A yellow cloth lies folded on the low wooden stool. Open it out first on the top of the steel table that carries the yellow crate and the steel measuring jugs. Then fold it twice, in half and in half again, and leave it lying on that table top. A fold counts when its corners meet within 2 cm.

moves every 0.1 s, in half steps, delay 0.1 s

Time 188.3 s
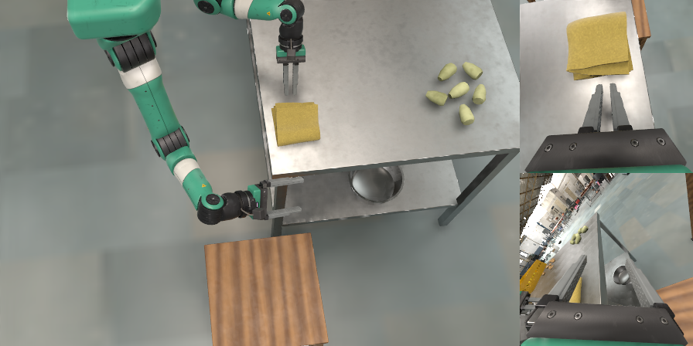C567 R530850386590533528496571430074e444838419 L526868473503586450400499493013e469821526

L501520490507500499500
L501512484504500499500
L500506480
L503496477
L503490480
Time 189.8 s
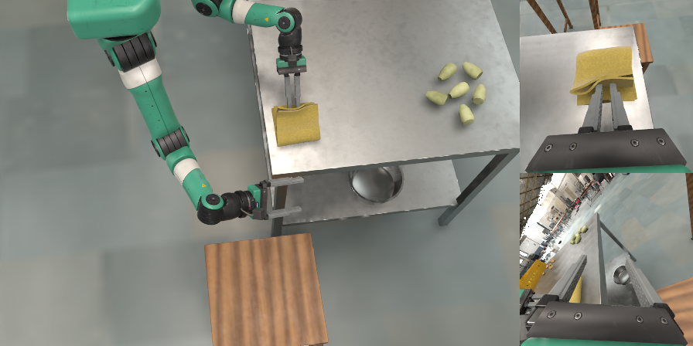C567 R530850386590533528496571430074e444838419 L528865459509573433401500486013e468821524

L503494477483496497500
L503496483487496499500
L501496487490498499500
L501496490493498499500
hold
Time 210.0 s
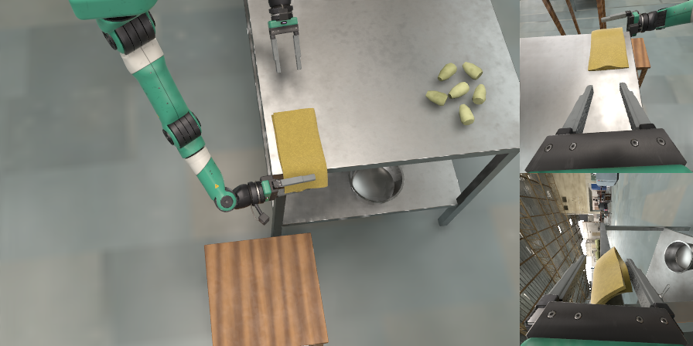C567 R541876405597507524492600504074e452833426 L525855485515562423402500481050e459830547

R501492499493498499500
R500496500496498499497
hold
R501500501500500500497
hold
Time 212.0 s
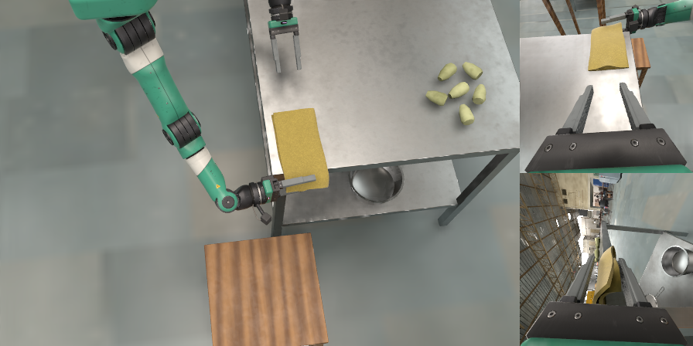C567 R542874405596507526493600498044e451833426 L525855485515562423402500481050e459830547

hold
R500500500500500500497
hold
R500500500500500500497
hold
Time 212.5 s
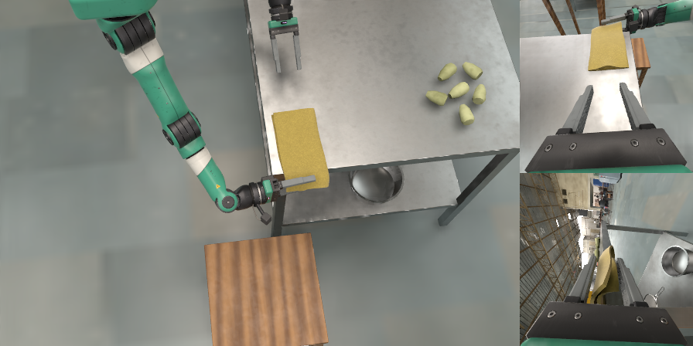C567 R542874405596507526493600498035e451833426 L525855485515562423402500481050e459830547

R500500500500500500497
R500498500500500500507
R500494494501504499500
R499488490501508499500
R499482484500512497500
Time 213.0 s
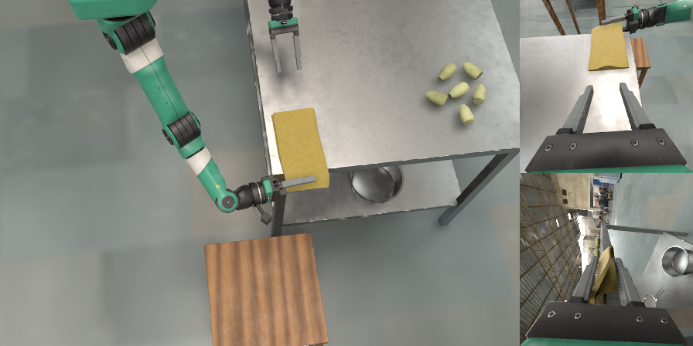C567 R542873405597507525493600498033e451834427 L525855485515562423402500481050e459830547

R499478482500514497500
R499480482501514496500
R497482486501510496500
R499488490500508497500
R499492493
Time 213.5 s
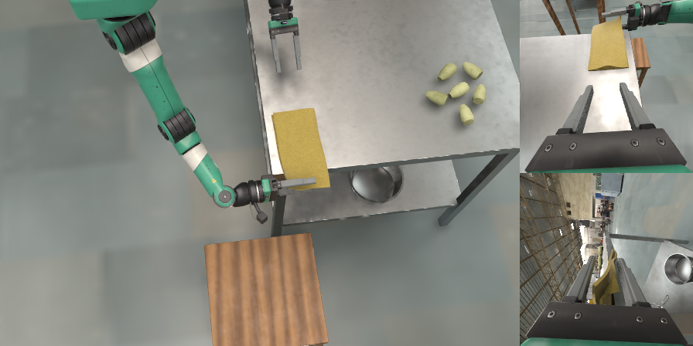C567 R541869401599505516495600499042e447837432 L525855485515563423402500481050e459830547

hold
R500498497
hold
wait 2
R500500500500492500500
R500500500500484500500
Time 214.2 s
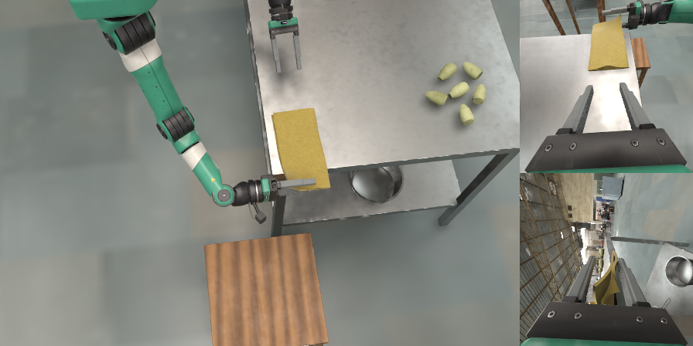C567 R541868400599504514496600499042e446838433 L525855485515562423402500481050e459830547

R500500500499478501500
R500500500500478503500
R500500500500482503500
R500500503501486501500
hold
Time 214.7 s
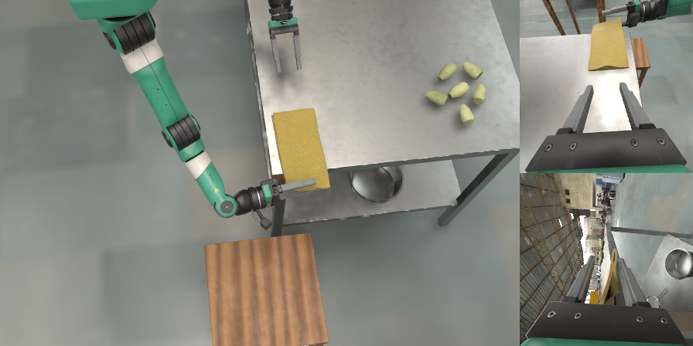C567 R541868400596505528495600499042e452831422 L525855485515562423402500481050e459830547

hold
R500500500
hold
hold
hold
hold
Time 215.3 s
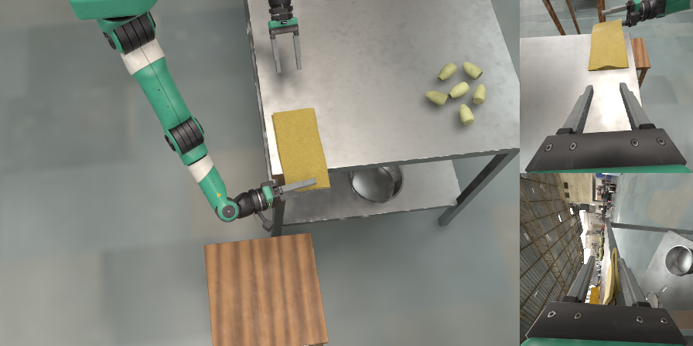C567 R541868400595505531495600499042e454828419 L525855485515562423402500481050e459830547

R500494500499498501500
R500488503499498504500
R500488508501502504500
R499490518507508504500
R497494523510512501500
R496496521508512500500
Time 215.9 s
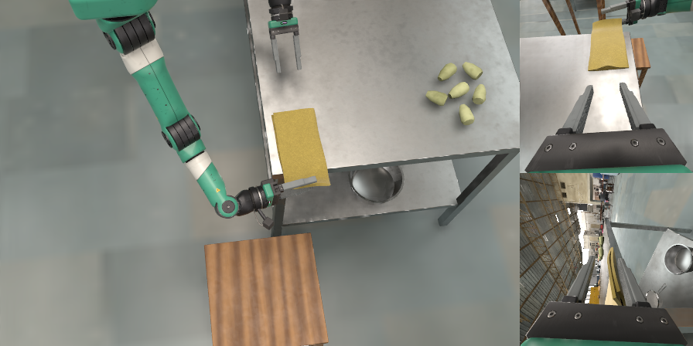C567 R541866402595507530492600500042e451833425 L525855485515563423402500481050e459830547

R497498514507508499500
R499498507504506499500
hold
R500500503
hold
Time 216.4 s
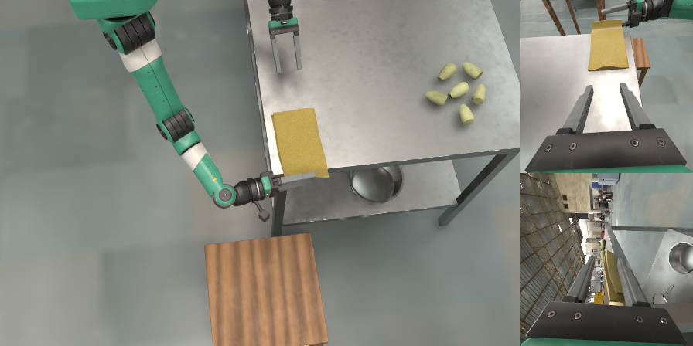C567 R541866405597506524492600505042e446838432 L525855485515563423402500481050e459830547

hold
hold
R500516500494500500484
R501530499492500500500
R501534499490500499500
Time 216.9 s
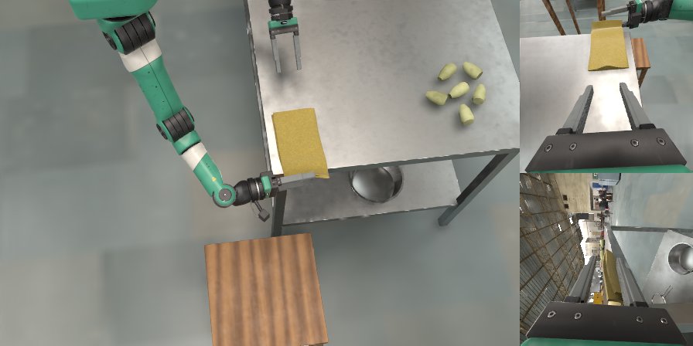C567 R541868405597506524493600503031e446838432 L525855485515562423402500481050e459830547

R501528499492500500500
R500518500494500500500
hold
hold
hold
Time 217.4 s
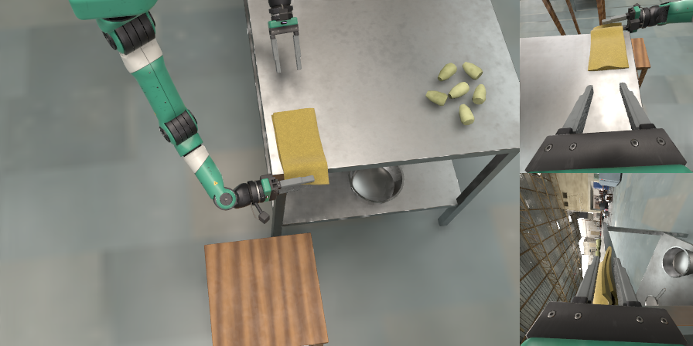C567 R541872405597507524493600498026e449836429 L525855485515562423402500481050e459830547

hold
hold
R500500500500500500497
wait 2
R500500500500500500497
hold
R500500500500500500497
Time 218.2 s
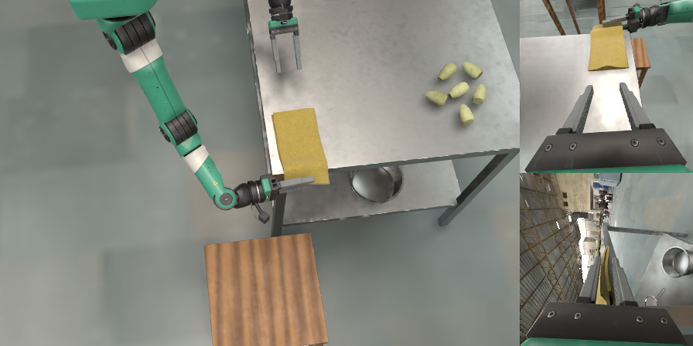C567 R541872405597507524493600498020e449836429 L525855485515562423402500481050e459830547

hold
R500500500500500500497
hold
R500500500500500500497
hold
